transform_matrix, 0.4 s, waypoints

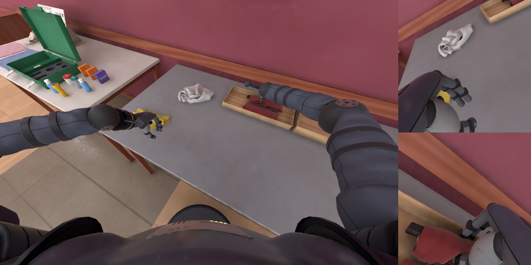R 773 -392 43, 24 -17 -96, 78 -55 29, 16, tips 14 22 125, 24 52 126, 6 52 127, -10 43 56, -22 42 51. L 457 186 117, -6 -17 -98, -95 31 0, 25, tips 15 -27 124, 23 -67 125, 6 -67 125, -10 -40 66, -21 -39 60. Base. Head 0 54. Camera 123 0 584, 58 0 -81, 0 -100 0
right matrix: 0.577 0.782 0.236 0.773 0.816 -0.553 -0.167 -0.392 0.000 0.289 -0.957 0.043; gripper: 0.016; thumb: 0.014 0.022 0.125; index: 0.024 0.052 0.126; middle: 0.006 0.052 0.127; ring: -0.010 0.043 0.056; little: -0.022 0.042 0.051
left matrix: -0.307 -0.950 -0.058 0.457 -0.935 0.312 -0.166 0.186 0.175 0.003 -0.985 0.117; gripper: 0.025; thumb: 0.015 -0.027 0.124; index: 0.023 -0.067 0.125; middle: 0.006 -0.067 0.125; ring: -0.010 -0.040 0.066; little: -0.021 -0.039 0.060
base: 0.000 0.000 0.000
head: -0.001 0.950

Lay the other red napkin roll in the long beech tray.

right matrix: 0.578 0.785 0.223 0.772 0.816 -0.555 -0.160 -0.391 -0.002 0.274 -0.962 0.042; gripper: 0.001; thumb: 0.017 0.043 0.120; index: 0.022 0.042 0.122; middle: 0.005 0.043 0.122; little: -0.021 0.042 0.052
left matrix: -0.307 -0.950 -0.058 0.457 -0.935 0.312 -0.166 0.186 0.175 0.003 -0.984 0.118; gripper: 0.026; middle: 0.007 -0.067 0.126; ring: -0.010 -0.041 0.066; little: -0.021 -0.039 0.059
